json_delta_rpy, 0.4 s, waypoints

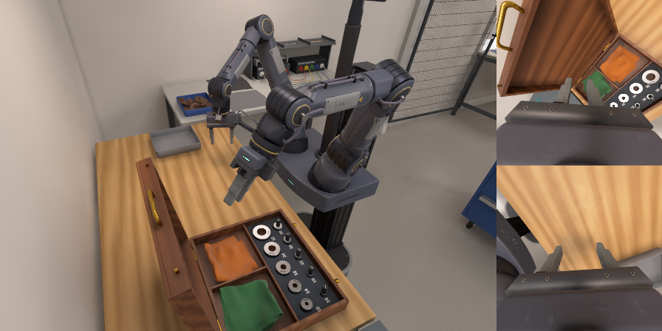R 401 -140 147, 0 0 -100, 94 -35 0, 66. L 560 383 343, 52 2 -86, -73 -51 -45, 29. Base. Camera 731 810 772, -34 -72 -60, -91 41 2

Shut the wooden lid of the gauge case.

{"right": {"position": {"x": 0.1, "y": -0.1, "z": 0.0}}, "left": {"position": {"x": 82.8, "y": 3.5, "z": 49.7}, "rotation": {"roll": 15.3, "pitch": -12.8, "yaw": -16.7}, "grip": 0.25}, "base": {"forward": 0.0, "left": 0.1, "turn_left": 0.0}}
